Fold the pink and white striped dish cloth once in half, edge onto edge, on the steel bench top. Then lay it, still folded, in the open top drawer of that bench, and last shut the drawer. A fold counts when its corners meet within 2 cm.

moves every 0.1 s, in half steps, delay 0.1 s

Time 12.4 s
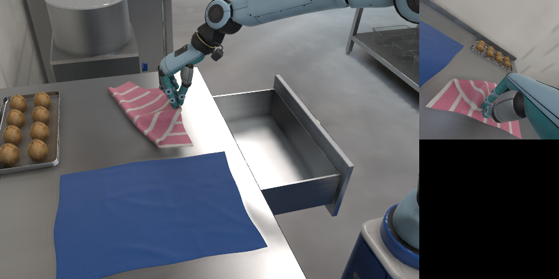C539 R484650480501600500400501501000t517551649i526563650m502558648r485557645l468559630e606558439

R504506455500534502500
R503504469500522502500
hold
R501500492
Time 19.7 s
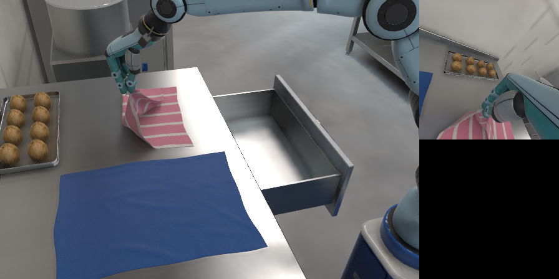C539 R453632467500600500406500534000t517551649i526563650m502559649r485557645l468559630e588564433

hold
hold
hold
hold
hold
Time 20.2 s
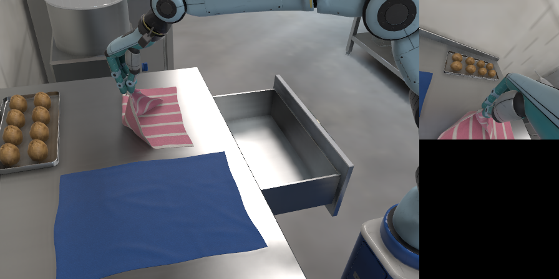C539 R453632467500600500406500534000t517552649i526563650m502559649r485557645l468559630e588564433

hold
hold
hold
hold
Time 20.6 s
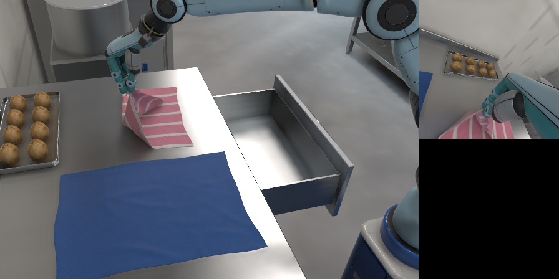C539 R453632467500600500406500534000t517552649i526564650m502559649r485557645l468559630e588564433

hold
hold
R499506494
R496514490
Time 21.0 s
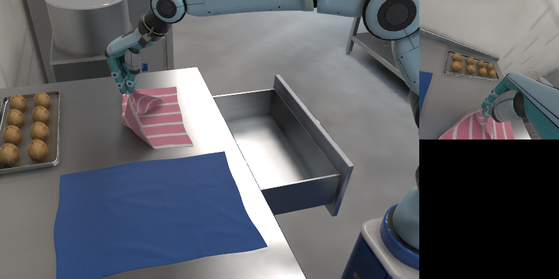C539 R453632467500600500406500534000t517552648i526564651m502559649r485557645l468559630e588564433

R497528480t506545475
R499538474498500498500
R509544470497500496500
R518544473497500492500i496470486
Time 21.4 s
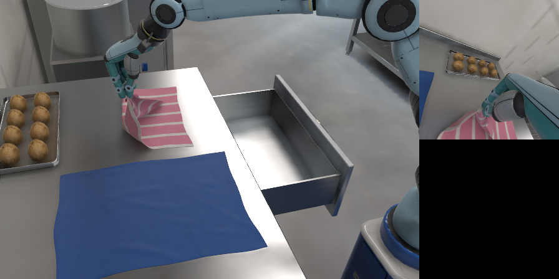C539 R453635465500600500406500534000t518554648i526565651m502559649r485557645l468559630e588564433

R522536478
R520530484499500494500
R515518491499500496500
R507508495t506536479
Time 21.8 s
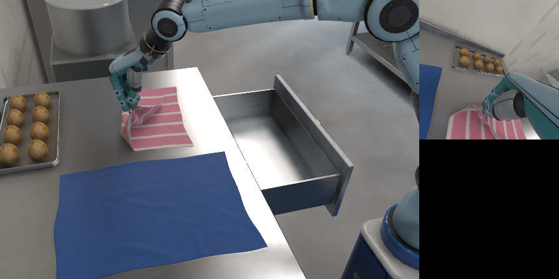C539 R456641461504600499406504534000t518562646i527566651m503554647r485557645l468559630e588564431

Rt507530482m502494497
hold
hold
Rt502484504i498498499m501507503r500504500l500504500
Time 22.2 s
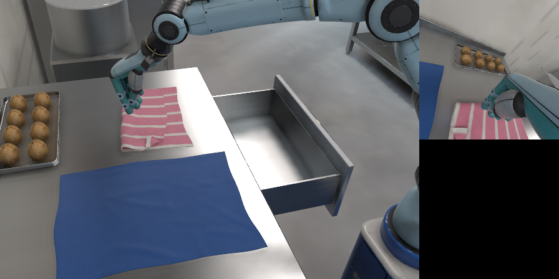C539 R457642461505600499406505534000t516567644i527562650m504554646r485557645l468559630e588564431

hold
Ri498498499
Rt501494501i498493498m500504502
Rt500498499i498491497m499503501
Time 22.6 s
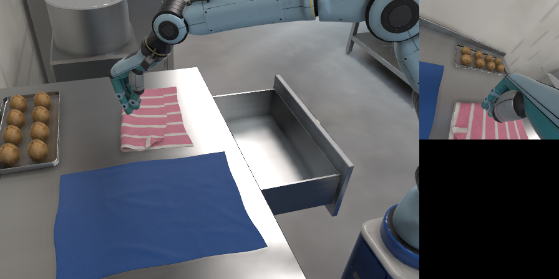C539 R457642461505600499406505534000t517564643i527564651m505555646r485561645l468563630e588564431

Ri499491497m499503502
Rt500497500i499493498m499504503
Rt499494501i500496499m498506504
R504506499500506500500t498491501i500499499m498508503r500502500l500502500
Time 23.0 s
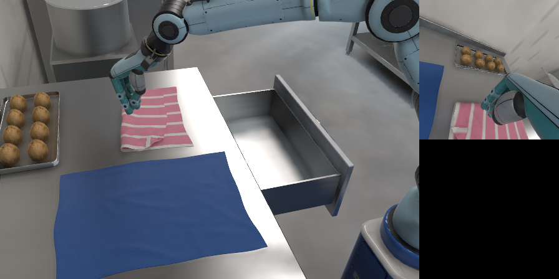C539 R457642461505600499406505534000t517563642i528562650m504553646r485561645l468563630e588564431

R508512497500514502500t498482502i501506501m498512503r500507500l499507500
R513526494500526502500t497476503i500513503m497515504r500509499l501507500
R518536489503536504500t497475503i501513503m497516504r500505500l500507500
R522546488503542504500i502514502m498512503r500506500l500506500
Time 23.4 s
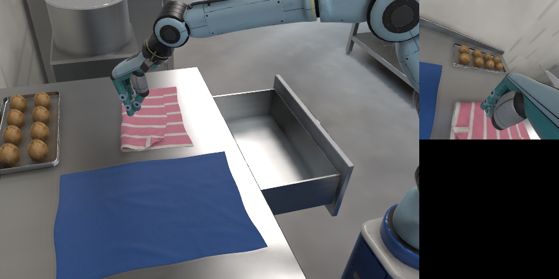C539 R458644460504600498408504540000t517556641i529562650m503559647r485567645l467569630e589564430

R524550486503546504500t500494501i500510501m499507501
R522548488503546506500t501499502i499508501
R520546488503542506500t502501502
R515546491505530503500t502502502i499505500
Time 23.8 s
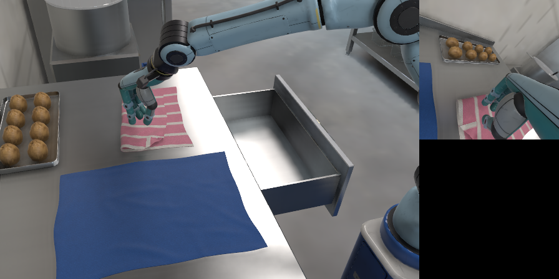C539 R461651458502600498420502560019t514536645i528573653m501572650r485573645l467575630e590563427

R511542494502518502500i499504499
R506540497i499503499
R502534500t501501501
R500526500i499497498
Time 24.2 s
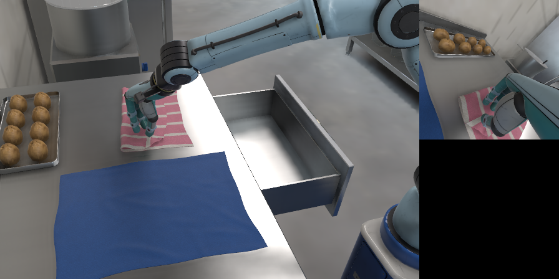C539 R463658457500600500429500570018t516538647i527576652m501573651r485573645l467575630e589564425

Ri499496498
Rm501500500
Rm501500499
Rt501501500i499499499m502500499
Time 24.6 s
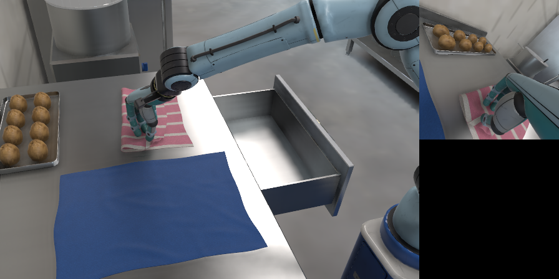C539 R463661457500600500429500570016t517538647i525572650m502572650r485573645l467575630e588565426

Rm502500499
Rt501501501
Rt501500501i500501499m501501500r500501500l500501500
Rt501498501i500503500m501503500r500502500l500503500
Rt502497500
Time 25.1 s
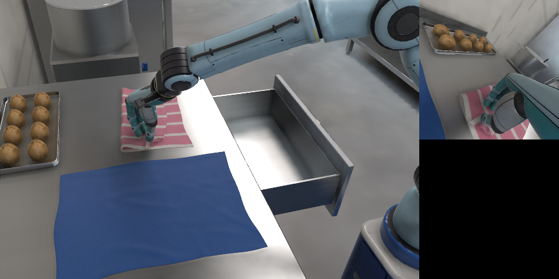C539 R463661457500600500429500570015t517539648i525572649m504572649r485573645l467575630e588565426

hold
Ri500500501m500499500l500499500
R502502498t501495500i500503500m500502500r500503500l500502500
R504500497t500497501i501500500m500501500r500501500l500501500
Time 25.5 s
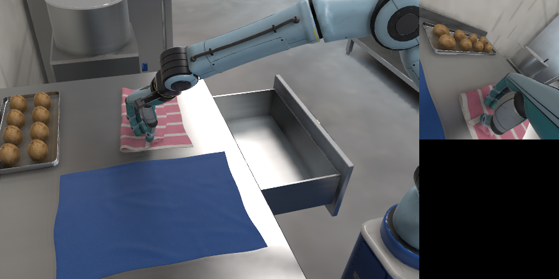C539 R463661457500600500429500570019t518537648i525574649m505574649r485575645l467577630e588565426

R505500495t500493501i500504500m500504500r500504500l500504500
R507500495t500495501i500501500m500501500r500501500l500501500
R507502495t500492500i500504500m500504500r500504500l500504500
R507502493t500495500i500502500m500501500r500501500l500501500
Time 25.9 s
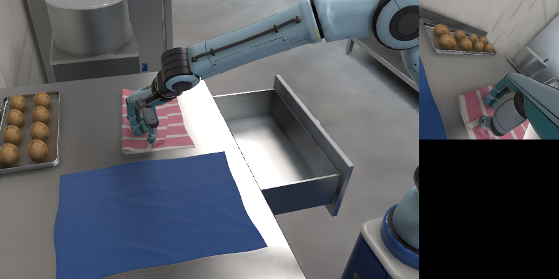C539 R463661457500600500429500570027t519533648i525577649m505577649r485578645l467580630e589565425

R507502493t500494500i500503500m500503500r500503500l500503500
R507502493r500501500l500501500
R505502495t500494500i500504500m500504500r500504500l500504500
R505502495i500503500l500502500
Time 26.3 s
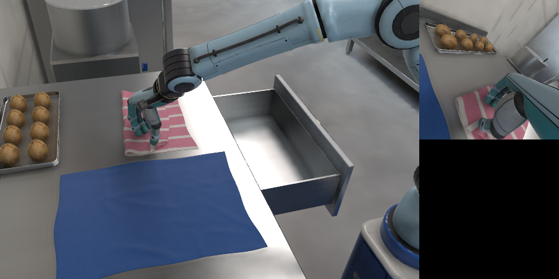C539 R464661456500600500429500570034t518528648i525580649m505580649r485581645l467583630e590564425

R505500493t499494500i500504500m500504500r500504500l500504500
R507500493i500502500m500502500r500502500l500502500
R507500493t500494500i500504500m500504500r500504500l500505500
R507500493t500496500i500503500r500502500l500502500
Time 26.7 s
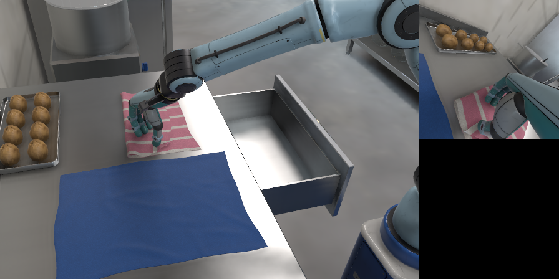C539 R465661455500600500429500570043t518523648i525584649m505584649r485585645l467587630e590564425

R507500493t500494499i500505500m500504500r500504500l500505500
R507500495t500497500i500502500r500502500l500502500
R507500495t500494500i500504500m500504500r500504500l500505500
R507500495t500501500i500502500m500502500r500502500l500503500
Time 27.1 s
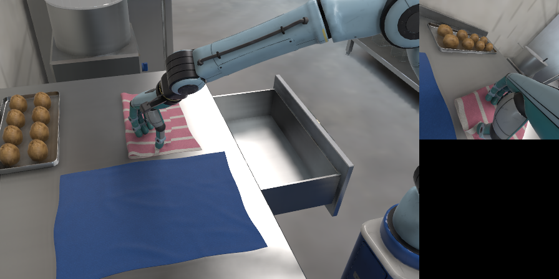C539 R466661454500600500429500570053t517518647i525588649m504589649r485589645l467591630e591563424

R505500495t500499500i500505500m500505500r500505500l501505500
R505500495t500497500i500507500m500507500r500507500l501507500
R505500495t500494500i500509500m500509500r500509500
R507500493l500506500
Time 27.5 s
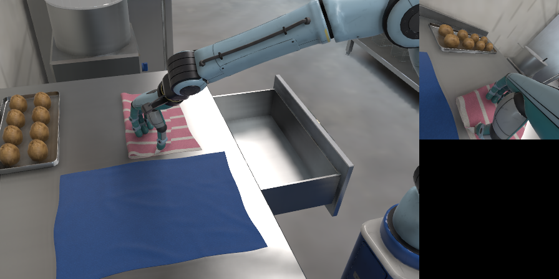C539 R467661453500600500429500570061t517516648i525595649m504595649r485596645l467599630e592563424

Rm500505500
Rt501498501
Rm501502500
hold
hold
